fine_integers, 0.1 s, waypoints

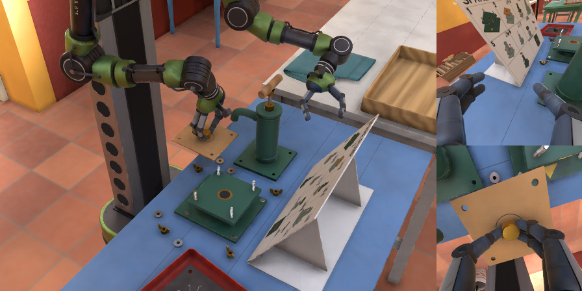R 314 -113 879, -9 -10 -99, -20 -97 11, 18, tips 0 -17 144, 12 18 147, -12 18 146. L 589 125 904, 49 -76 -43, -87 -44 -21, 81, tips 0 49 145, 12 -49 146, -12 -48 147. Base. Camera 939 -995 1737, -42 64 -64, 84 54 -1
31368,-11278,87950,30164,-3066,-1256,1827,0,-1749,14422,1151,1773,14658,-1151,1802,14613,58900,12535,90380,19245,-13691,13867,8086,0,4937,14512,1152,-4878,14646,-1151,-4841,14681,0,0,0

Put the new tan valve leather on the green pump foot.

33799,-13411,88743,29962,-2872,-2005,404,0,588,13255,1152,-424,13759,-1152,-182,13819,58943,12623,90335,19251,-13692,13861,8049,0,4881,14525,1151,-4914,14645,-1152,-4811,14603,10,-38,-3
